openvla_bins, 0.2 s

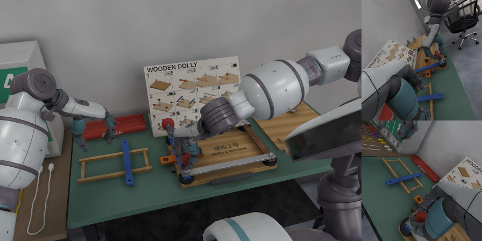R 21 129 973, 3 82 57, -62 -43 65, 19, tips 25 36 153, 30 76 153, 6 75 153. L -258 67 898, 3 82 57, -83 34 -45, 50, tips 21 -23 153, 30 -93 155, 6 -93 154. Base. Camera 771, -3 -82 -57

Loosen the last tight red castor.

127 128 128 127 103 112 9 128 128 128 128 128 128 128 128 128 128 128 128 128 128 128 107 128 128 128 128 128 128 128 128 128 128 128 128
